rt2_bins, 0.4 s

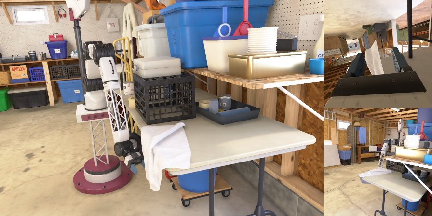R 213 -937 532, 38 -82 -42, 91 42 0, 66. Camera -3 -2274 1270, 25 93 -27, 96 -28 -6

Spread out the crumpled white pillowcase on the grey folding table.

0 133 114 123 128 126 126 89
